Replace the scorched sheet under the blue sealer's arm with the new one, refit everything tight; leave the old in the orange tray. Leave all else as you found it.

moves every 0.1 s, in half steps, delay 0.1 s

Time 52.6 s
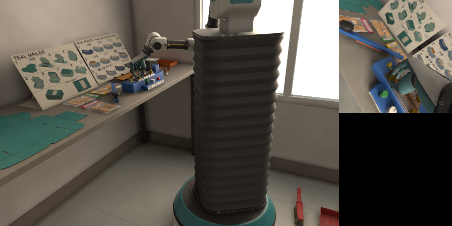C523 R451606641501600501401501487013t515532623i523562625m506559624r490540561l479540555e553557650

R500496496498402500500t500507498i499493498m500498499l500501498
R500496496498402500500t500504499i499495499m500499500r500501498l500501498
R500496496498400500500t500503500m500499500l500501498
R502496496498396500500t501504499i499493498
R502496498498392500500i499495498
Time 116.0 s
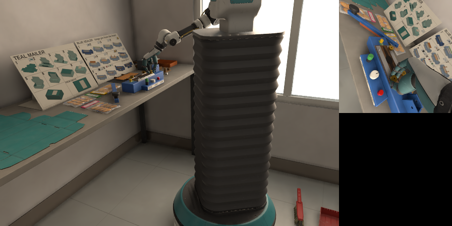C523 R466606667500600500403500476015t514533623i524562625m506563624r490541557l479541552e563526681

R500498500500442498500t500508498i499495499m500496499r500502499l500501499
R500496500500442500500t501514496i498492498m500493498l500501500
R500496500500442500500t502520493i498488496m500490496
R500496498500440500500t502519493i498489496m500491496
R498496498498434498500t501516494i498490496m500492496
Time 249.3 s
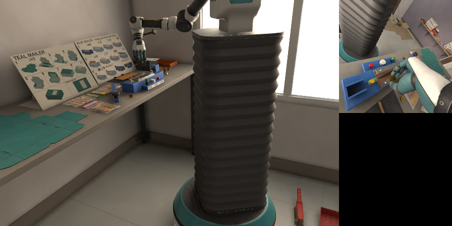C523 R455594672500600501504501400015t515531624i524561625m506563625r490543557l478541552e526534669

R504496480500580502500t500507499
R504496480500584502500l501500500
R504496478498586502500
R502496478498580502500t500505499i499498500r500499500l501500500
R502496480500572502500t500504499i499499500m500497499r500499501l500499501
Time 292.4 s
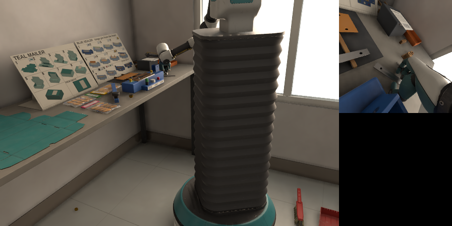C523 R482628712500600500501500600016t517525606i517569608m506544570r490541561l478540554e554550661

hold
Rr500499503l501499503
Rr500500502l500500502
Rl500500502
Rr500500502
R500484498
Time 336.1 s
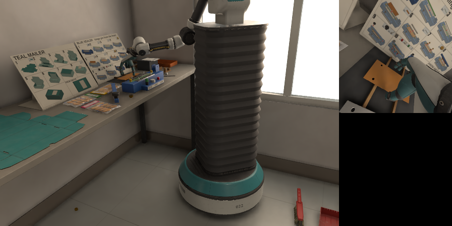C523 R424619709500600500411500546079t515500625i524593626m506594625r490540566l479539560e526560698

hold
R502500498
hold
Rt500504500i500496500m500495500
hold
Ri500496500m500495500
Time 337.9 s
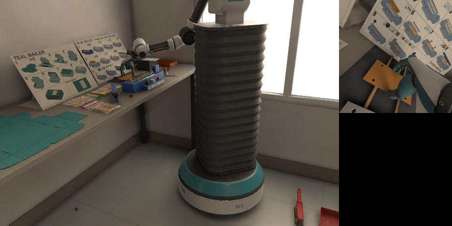C523 R424620709500600500412500547056t515510625i524581626m506581625r490540564l479539558e526560698

Rt501508500i499494500m500495500r500500497
R500494500t501509499i499495499m500494499l500500498
R500494500t501510499i499496499m500493499r500501497l500501498
R500492500t501512499l500501498
R502486498t501513499i500495500m500492499r500501498l500501498
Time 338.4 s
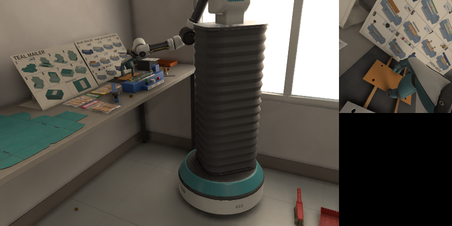C523 R424620709500600500412500547054t515510625i523578625m506581625r490540561l479539555e526560698

R502480498r500501498l500501498
R502470498
R502460498
R502462498r499501498l500501499
R502470498
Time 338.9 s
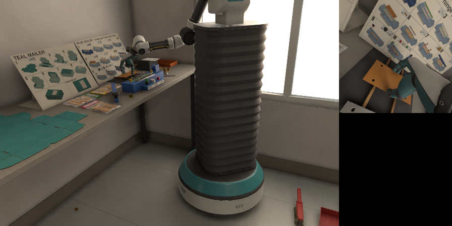C523 R424614709500600500412500547054t515510625i524578626m507580626r490541558l478541552e527560699

R500482498
R500490498
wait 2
R502496498
hold
R502488498
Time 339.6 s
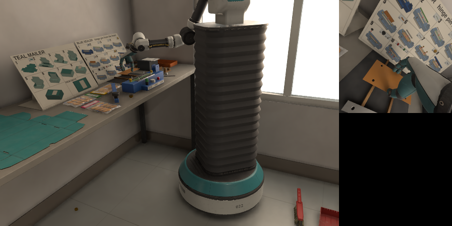C523 R424611709500600500412500547054t515510625i524578626m507580626r490542556l478542551e527560700

R502472498
R502458500
R502450498
R502456498
R502464498
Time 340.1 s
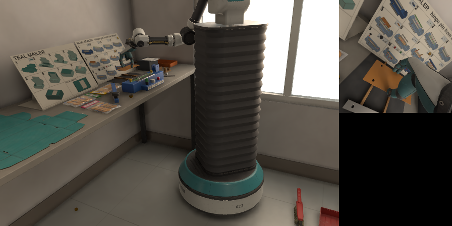C523 R424603708500600500411500547054t515510625i524578626m507580626r490542556l478542551e527560701

R502478500
R500488500
hold
hold
hold
hold
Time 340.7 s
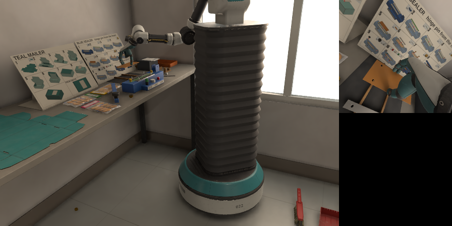C523 R424600709500600500412500547054t515510625i524578626m507580626r490542556l478542551e526560701

hold
R502498496
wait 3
B501502499
B503510498
B506520495
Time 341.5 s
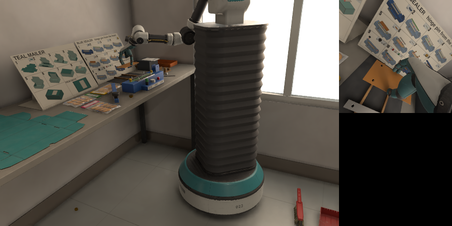C523 R424601708500600499412500547054t515510625i524578626m507580626r490542556l478542551e526560699

B510530492
B513540490
B515548488
B517554486
B519558485
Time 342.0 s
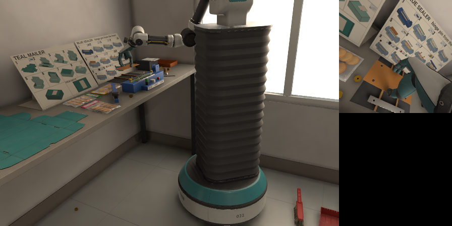C523 R425600689500600500414500550054t515510625i524578626m507580626r490542556l478542551e527560677

B520561484
B521563484
B520561485
B519560485
R502496500 B518555486
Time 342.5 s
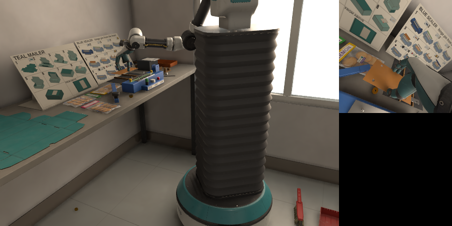C523 R425601662500600500417500555054t515510625i524578626m507580626r490542556l478542551e526560645

B516549487
B513541489
B510533492
B507522495
B504511497
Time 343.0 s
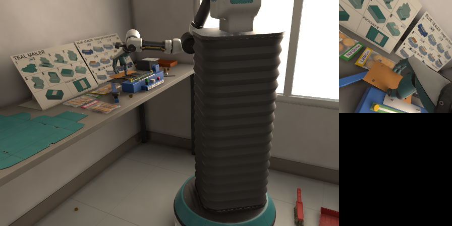C523 R424600646500600500419500558054t515510625i524578626m507580626r490542556l478542551e525560625

hold
hold
hold
hold
hold
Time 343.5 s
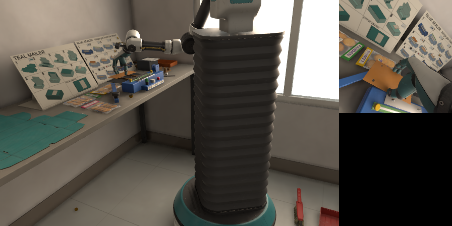C523 R425601647500600499419500559054t515510625i524578626m507580626r490542556l478542551e525560624

hold
hold
hold
hold
hold
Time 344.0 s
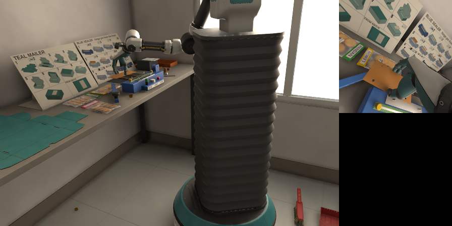C523 R424600646500600500419500559054t515510625i524578626m507580626r490542556l478542551e525560624

hold
R520494504500498500500
R539494512500496500500
R556494519500496500500
R562492524500496500500
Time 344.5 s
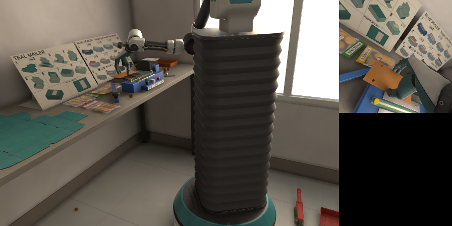C523 R431600648500600500418500557054t515510625i524578626m507580626r490542556l478542551e531562628

R564490526500494500500
R564490526500494500500
R562492524500494500500
R558494521
R547498516500496500500
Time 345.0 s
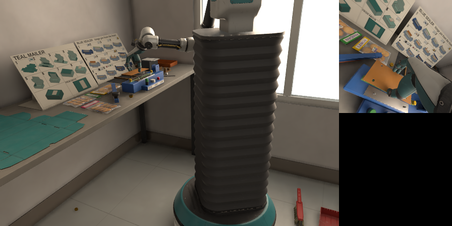C523 R446599655500600500415500553054t515510625i524578626m507580626r490542556l478542551e547561641

R535504511
R520510504
R510514501500498498500
R502510498
hold
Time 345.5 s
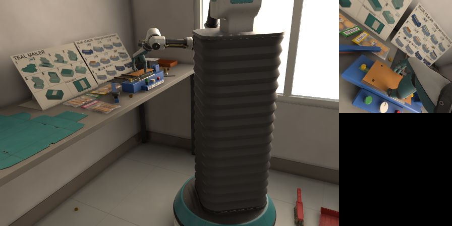C523 R451601656500600500414500552054t515510625i524578626m507580626r490542556l478542551e553560645

hold
R500498498
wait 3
R498498498
hold
hold
R498496498
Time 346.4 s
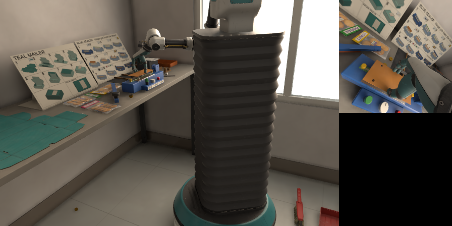C523 R451602656500600500414500552054t515510625i524578626m507580626r490542556l478542551e553560645

hold
hold
R500498498
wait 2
R500504498
R502510498
R502508498
R500504498
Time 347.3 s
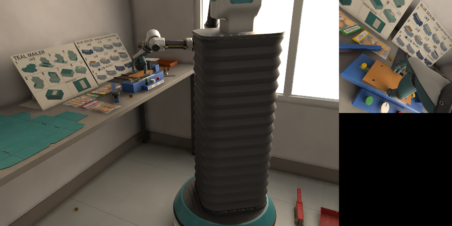C523 R451603656500600500414500552054t515510625i524578626m507580626r490542556l478542551e553560644

hold
R498500498
R500498496
hold
R502498496
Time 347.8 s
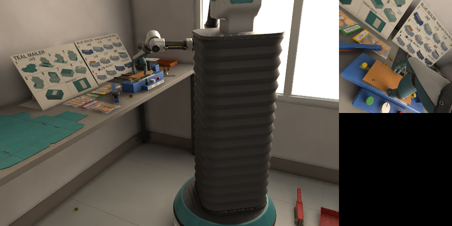C523 R451604656500600500414500552054t515510625i524578626m507580626r490542556l478542551e553560643

R504500500
hold
R500498502
R498500500
R496500500
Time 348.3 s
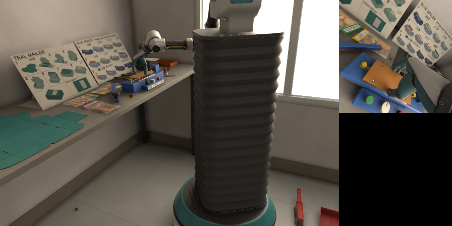C523 R451604657500600500414500552054t515510625i524578626m507580626r490542556l478542551e553560644

R496498496
hold
R500500496
R502502498
R502502498
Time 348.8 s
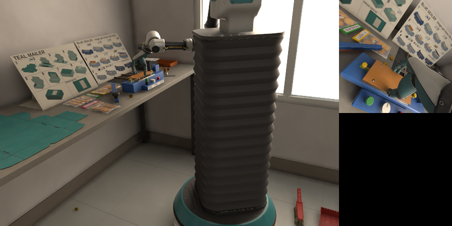C523 R451605656500600500414500552054t515510625i524578626m507580626r490542556l478542551e553560643

hold
hold
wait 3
R500502498
R500506498
R500508498
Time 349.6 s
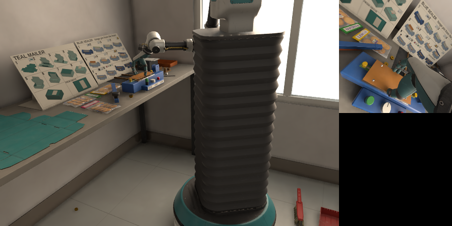C523 R451606656500600500414500552054t515510625i524578626m507580626r490542556l478542551e553561643

R500508498r500501499
Rt501509500i500499500m500496499r500500501l501499501
Rt500501500i500506500m500503499r500499504l501498505
Rt500495500i500510500m500508500r500499506l501498507
Rt500493500i500510500m500508500r500499505l500499504
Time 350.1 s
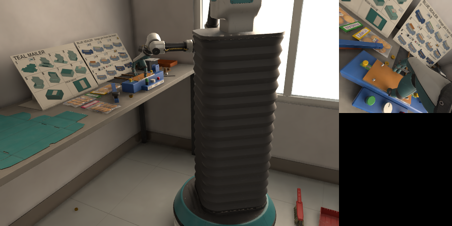C523 R451607656500600500414500552057t515511625i524583626m507583625r490541560l479540555e553561642

hold
Rt500497500m500502500r500500502l500500502
Rr500500502l501499502
Rr500500502l500500502
Rr500500502l500500501
Rt500501500
Rr500499501
Rr500499501
hold
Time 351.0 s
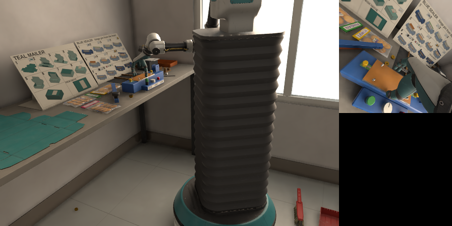C523 R451607656500600500414500552069t515505625i524589626m507589626r490540566l478539559e553561642

R500494498
R500486498
R500484498
hold
hold
R500496498
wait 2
Rt500498500i499503500m499494498
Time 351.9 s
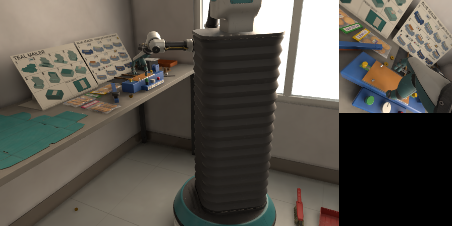C523 R451605656500600500414500552069t515505625i524589626m507589626r490540566l478539559e553561643

Rt500493500i496508500m498477490
Rt500487499i493513499m498462472
Rt500485499i493513498m500463460
Ri497509498m499478463
Rm500491476
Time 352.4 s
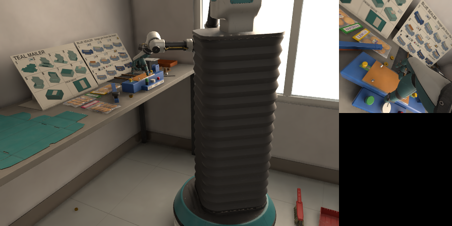C523 R451605656500600500414500552070t515489623i517604624m505546586r490540566l478539559e553561643

Ri498502499
Rm501499495
R500494498
R500476498502502500500
R502456502t500509501i499490502
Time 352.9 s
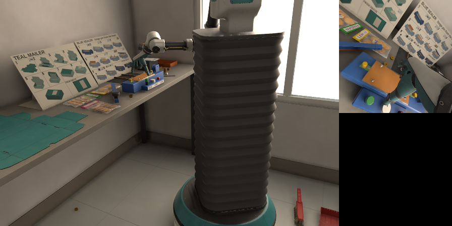C523 R451604656500600500415500552071t515488623i515606624m506543574r490540566l478539559e553560643

R509444513500508500500t500511501i499482498
R516444526500514500500t500513500
R523458538500520500500t500511496i500487490
R530476549500526500500t500511490i502488485
R538490562500534500500t501513484i502489487
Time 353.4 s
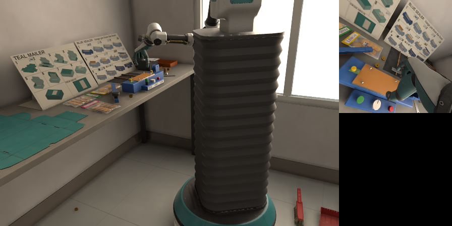C523 R455594664500600500422500563040t515507621i515581615m506543574r490540566l478539559e555554655

R545494574500542500500t501509486i502490492
R552496589500548500500t501511491i501491498
R555498597500552500500t501511497i500495500
R557498602500554500500t500502500i500499500
R555496597500554498500t500501499i501496499m500500498r500500499l501500499
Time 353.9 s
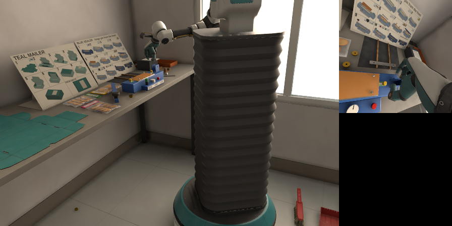C523 R469593686499600500454500589019t517523607i517570608m506543574r490540566l478539559e561537675

R552496589500550498500t500500499i500499500m500501500r500501500l501500500
R545496580502544498500t500503499i500499500r500501500
R540500570502538500500t500501500i499500500m500500501r500500501
R533508559500532500500t500503500i500497499m500500499r500500499l500500499
R528528547500526500500i500501500m500499500r500499500l500499500
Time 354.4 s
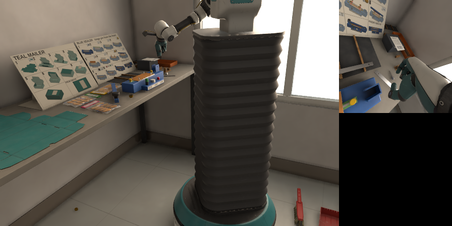C523 R480594706500600500489500599017t517523606i517568607m506544574r490540566l479539559e558515687

R521548536500520500500i500498499r500500499l500500499
R512566517500512500500i500502500m500500501r500500501l500500501
R506576505
R500576496i500501501
R499568494502500498500
